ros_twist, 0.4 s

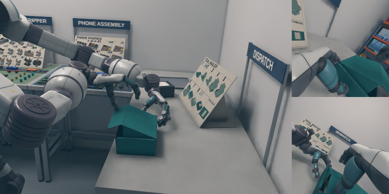R 670 81 1012, 57 -2 -82, 82 -3 57, 89, tips 14 -9 152, 30 100 155, 6 102 154. L 773 121 904, -43 -73 -53, -86 51 0, 85, tips 21 -5 153, 30 -111 155, 6 -111 154. Base. Camera 761 -1023 1447, -1 93 -36, 100 3 4

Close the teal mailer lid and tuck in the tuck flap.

right_twist: {linear: {x: 0.004, y: 0.003, z: 0.004}, angular: {x: 0.01, y: -0.05, z: 0.00}}
right_gripper: {position: 0.085}
right_thumb: {thumb_x: 0.001, thumb_y: 0.009, thumb_z: 0.003}
right_index: {index_x: 0.000, index_y: 0.000, index_z: 0.000}
right_middle: {middle_x: 0.000, middle_y: 0.000, middle_z: 0.000}
left_twist: {linear: {x: 0.000, y: 0.000, z: 0.000}, angular: {x: 0.00, y: 0.00, z: 0.00}}
left_gripper: {position: 0.084}
left_thumb: {thumb_x: 0.000, thumb_y: 0.000, thumb_z: 0.000}
left_index: {index_x: 0.000, index_y: 0.000, index_z: 0.000}
left_middle: {middle_x: 0.000, middle_y: 0.000, middle_z: 0.000}
cmd_vel: {linear: {x: 0.000, y: 0.000}, angular: {z: 0.000}}
